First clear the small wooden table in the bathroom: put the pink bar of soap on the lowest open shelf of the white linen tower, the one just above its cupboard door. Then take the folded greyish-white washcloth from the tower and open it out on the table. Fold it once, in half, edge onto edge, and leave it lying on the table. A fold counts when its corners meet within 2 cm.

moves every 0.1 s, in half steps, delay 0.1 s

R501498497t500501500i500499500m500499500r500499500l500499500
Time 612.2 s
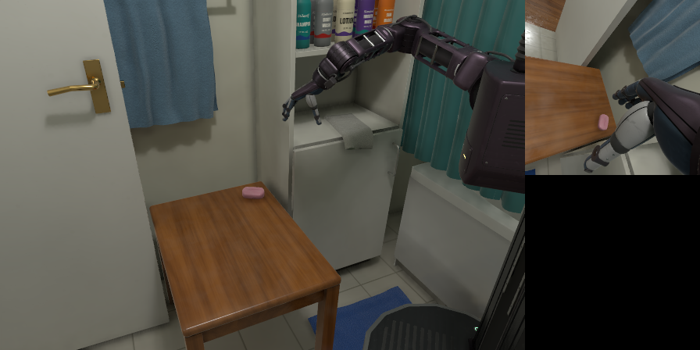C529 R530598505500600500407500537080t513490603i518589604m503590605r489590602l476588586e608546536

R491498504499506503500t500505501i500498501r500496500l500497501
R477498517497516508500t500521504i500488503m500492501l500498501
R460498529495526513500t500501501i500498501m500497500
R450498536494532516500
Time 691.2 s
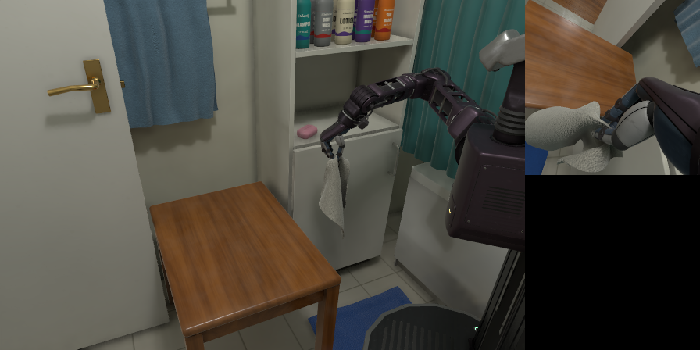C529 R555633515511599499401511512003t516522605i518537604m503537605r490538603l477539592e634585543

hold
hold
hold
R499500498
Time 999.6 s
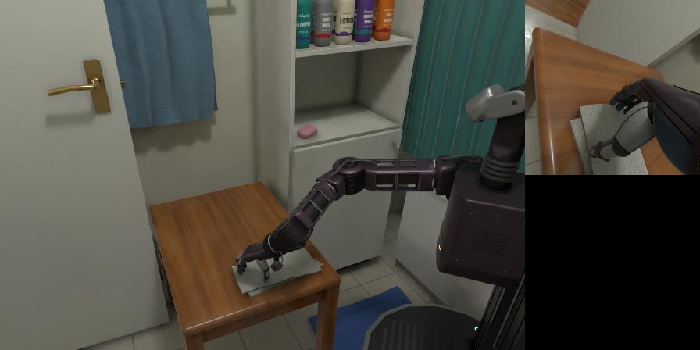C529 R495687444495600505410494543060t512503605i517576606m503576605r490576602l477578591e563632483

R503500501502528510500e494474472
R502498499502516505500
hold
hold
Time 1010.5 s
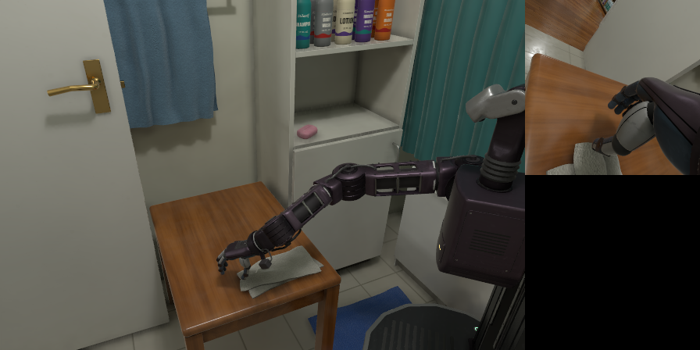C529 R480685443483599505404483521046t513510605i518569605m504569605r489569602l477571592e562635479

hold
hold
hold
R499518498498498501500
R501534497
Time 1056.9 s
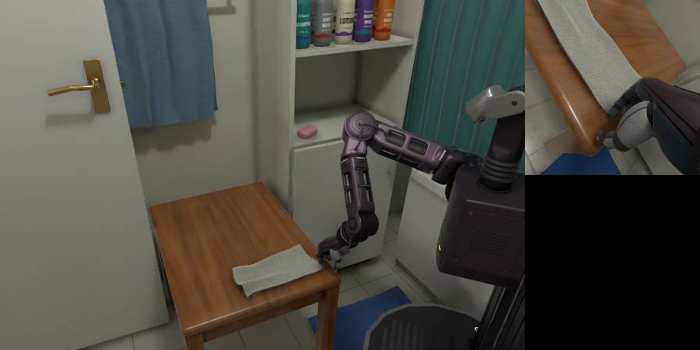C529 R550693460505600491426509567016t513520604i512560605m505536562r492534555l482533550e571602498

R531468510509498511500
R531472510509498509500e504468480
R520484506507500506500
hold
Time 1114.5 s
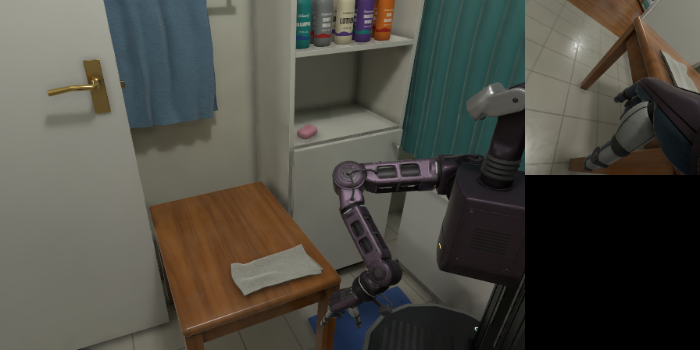C529 R552707421501600500400501508058t513490603i513587605m505536562r492534555l482533550e562632478

R450414496500520496500
R434426499500524496500
R416454503500528496500
R402478507499532498500e499506492
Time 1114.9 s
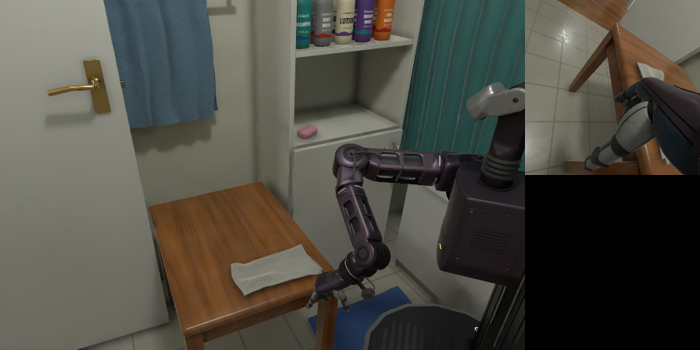C529 R541691421504600499403504522058t513490603i513587605m505536562r492534555l482533550e561619478

R399494508499536498500
R397498509499536498500
R401500509499534498500
R410500510500530500500
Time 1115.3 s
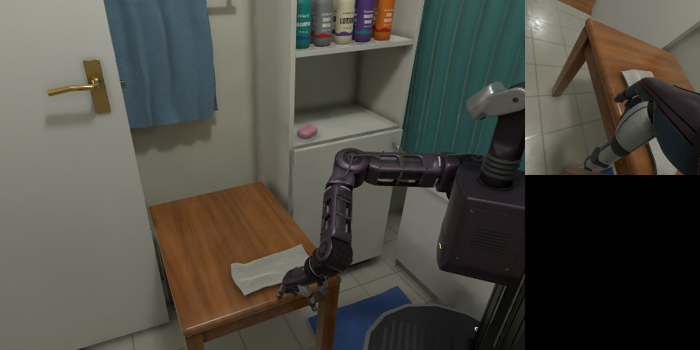C529 R520690423506600497411507545058t513490603i513587605m505536562r492534555l482533550e561621475

R424504508501524502500
R439508506501518502500e502534466
R454514505499512503500e504540479
R466520507e500542480
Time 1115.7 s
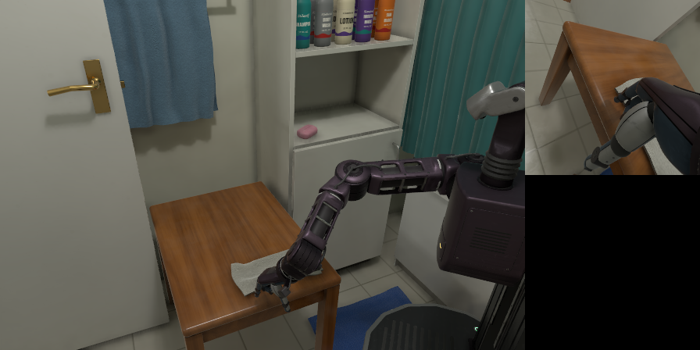C529 R506690424507600496419508558058t513490603i513587605m505536562r492534555l482533550e561625467

R474524505501502502500e504536485
R479524503e503532483
R487516501e505522491
hold
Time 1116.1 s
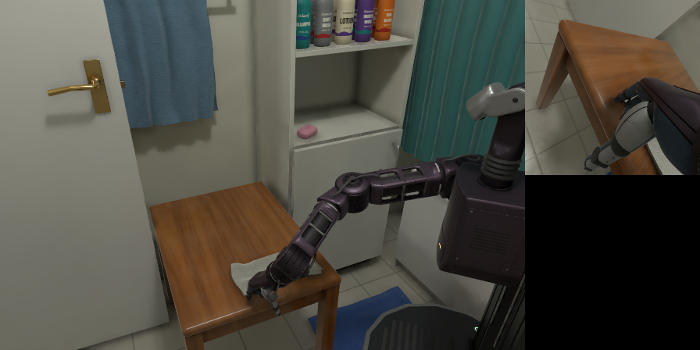C529 R501695425507600496420508560058t513490603i513587605m505536562r492534555l482533550e561633463

hold
hold
hold
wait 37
R502498505
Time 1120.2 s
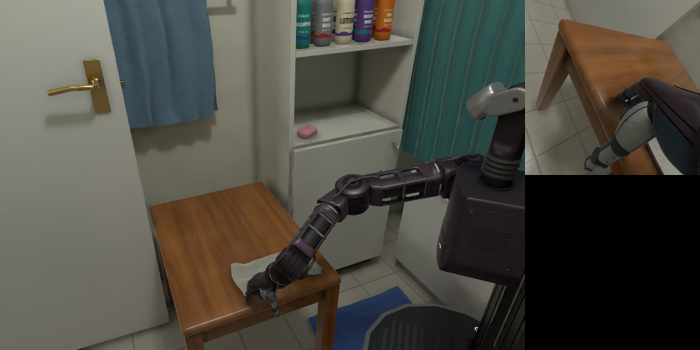C529 R500695425506600496420507560058t513490603i513587605m505536562r492534555l482533550e561634463

R501498513
R500498515
R500500515
R502500514
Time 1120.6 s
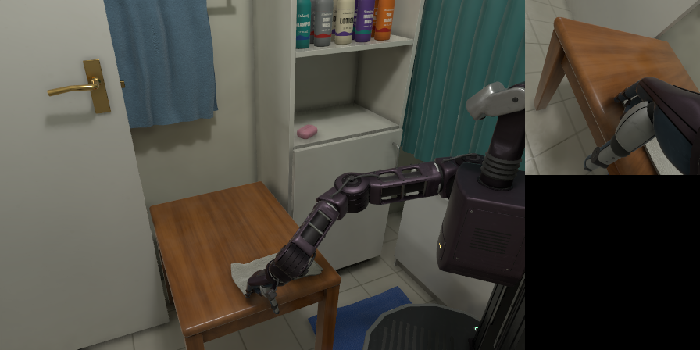C529 R500695428506600496420507560058t513490603i513587605m505536562r492534555l482533550e561634465

R502498514
R502498514501500502500
R501498513
R500500511
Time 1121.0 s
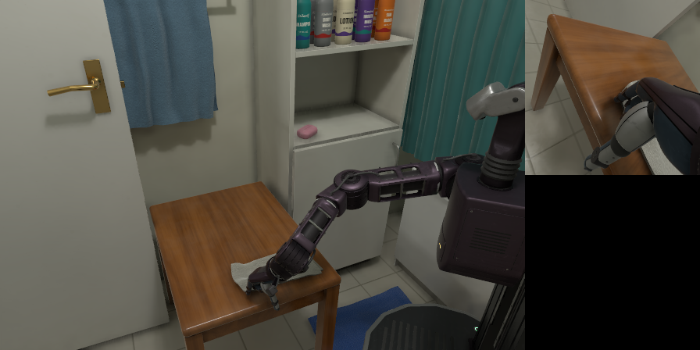C529 R501695431505600496420506560058t513490603i513587605m505536562r492534555l482533550e561633468

hold
hold
hold
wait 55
R503496488
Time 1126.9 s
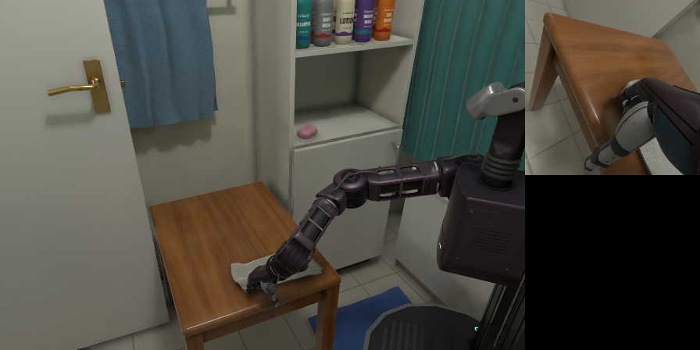C529 R500695432505600496420506560058t513490603i513587605m505536562r492534555l482533550e561633469

R507492477
R514486472
R524482470497496499500e498480496
R543476465498490501500e497460508
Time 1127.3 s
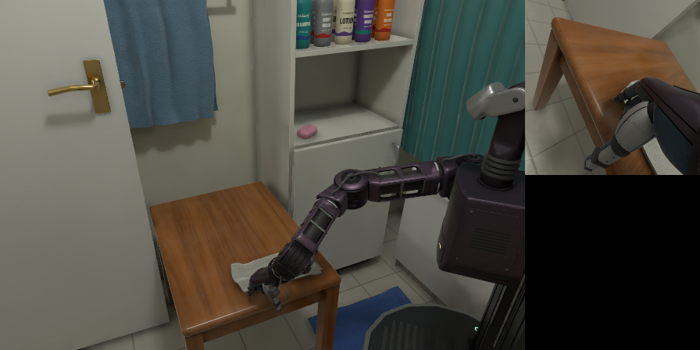C529 R502694427505600496420507559058t513490603i513587605m505536562r492534555l482533550e561633467

R567474463500482500500e496450515
R587484469503476501500e498458525
R600498474502470504500e500468529
R606508478502466504500
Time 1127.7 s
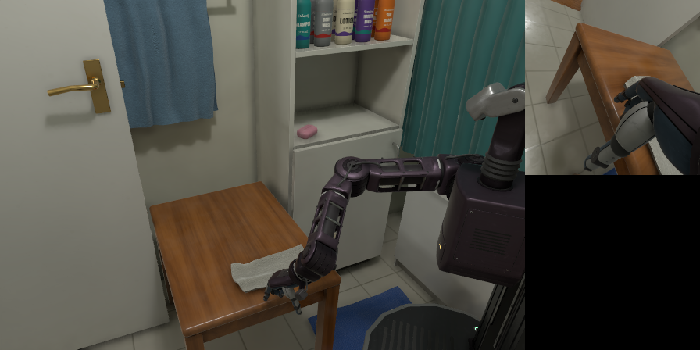C529 R516690421504600497413505548058t513490603i513587605m505536562r492534555l482533550e561625470

R607512480501464502500
R606518483503464501500e501486508
R602528487502466504500e500490496
R583548500501472502500e499514498
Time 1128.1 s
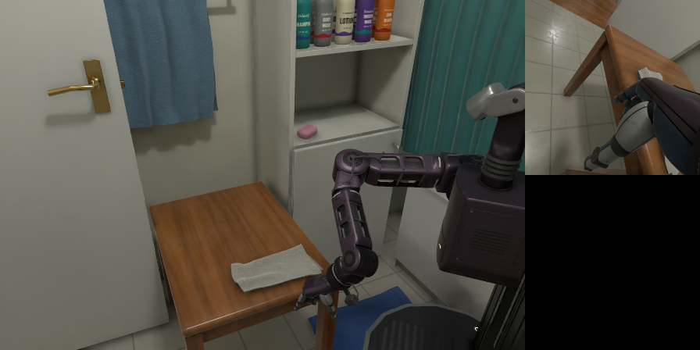C529 R537693417502600499403502526058t513490603i513587605m505536562r492534555l482533550e561621474

R564566511501478502500
R551576516500480500500e504562514
R545574517500482500500e506562517
R538564516500486500500e507558516
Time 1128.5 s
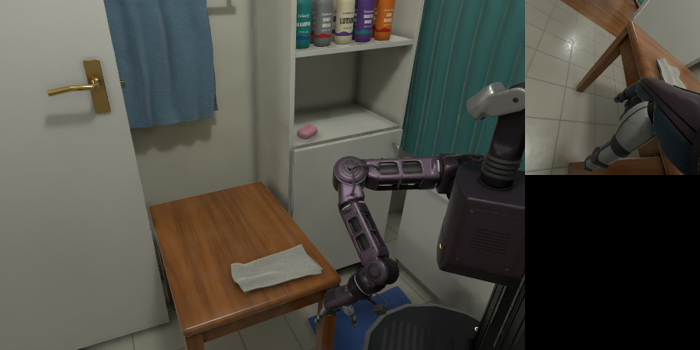C529 R549706419500600499401501510058t513490603i513587605m505536562r492534555l482533550e561627475

R532550512501488502500e508546512
R519530507
hold
hold
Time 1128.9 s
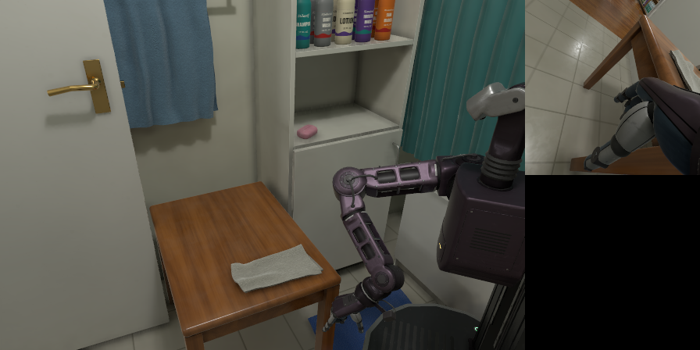C529 R554715421500600500400500504058t513490603i513587605m505536562r492534555l482533550e562636477

hold
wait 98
R504470505499506498500e493458490
R507438510500512496500e489416485
R508412514500518496500
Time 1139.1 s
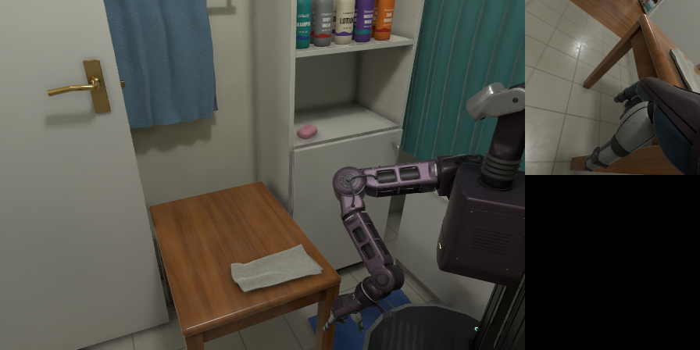C529 R555713422500600499400500505058t513490603i513587605m505536562r492534555l482533550e562634477

R508408518500520496500e500394496
R506416532500526496500e507402506
R502436549500528496500e512420527
R498462564500532496500e513452544
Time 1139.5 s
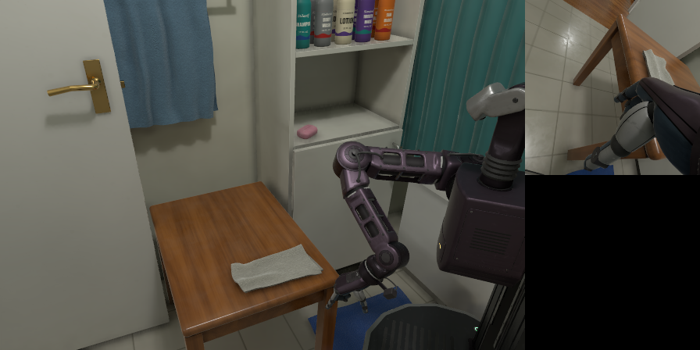C529 R556696426503600499402503519058t513490603i513587605m505536562r492534555l482533550e562614476

R493482573500532496500e515472553
R492492574500532496500e516478550
R492496569500528496500e517466538
R494498560499524498500e516458517
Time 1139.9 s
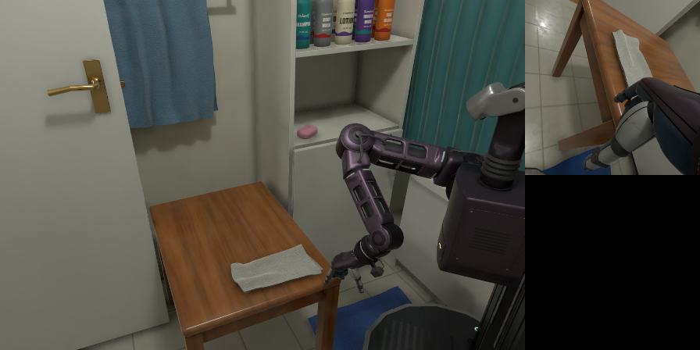C529 R555691440505600497408506540058t513490603i513587605m505536562r492534555l482533550e565607486

R495502548499520498500e513462505
R493510534502512499500
R495518522502506499500
R496516511
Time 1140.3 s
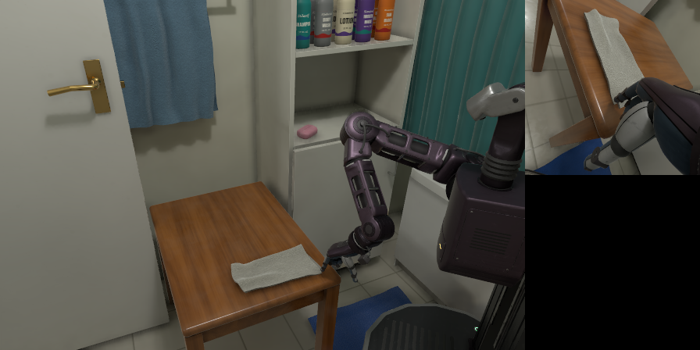C529 R554692450506600496415507552058t513490603i513587605m505536562r492534555l482533550e567601489

hold
hold
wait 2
R502500499
R502508499
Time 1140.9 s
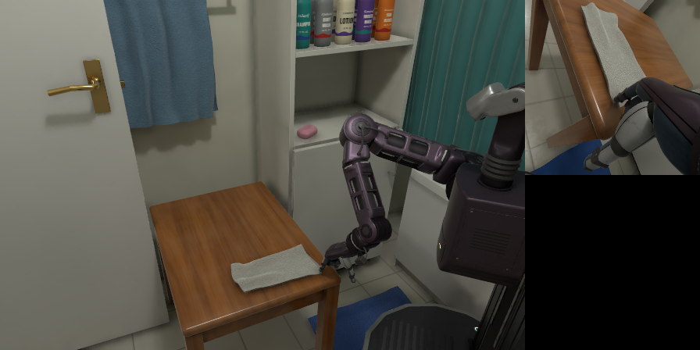C529 R554693451506600496415507552058t513490603i513587605m505536562r492534555l482533550e567602489

R502512499
R501510497
R501506497
hold
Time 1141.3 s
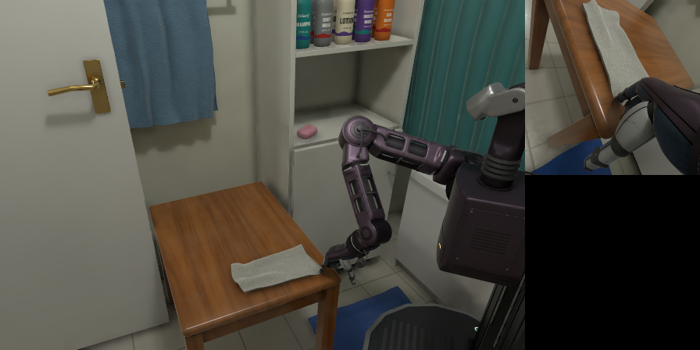C529 R554695451506600496415507552058t513490603i513587605m505536562r492534555l482533550e566603489

hold
Ri500502499
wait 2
Ri500503499
hold
R503500501i500503499
R506500504
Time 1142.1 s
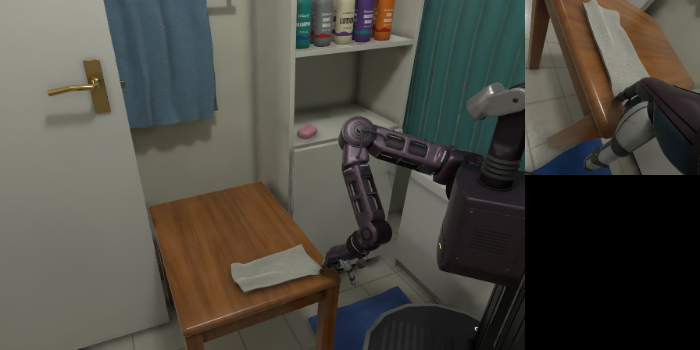C529 R554695451506600496415507552059t513490603i513588604m505536562r492534555l482533550e566604489

R509500505
R511500506
R511502506
R511502506i500499500
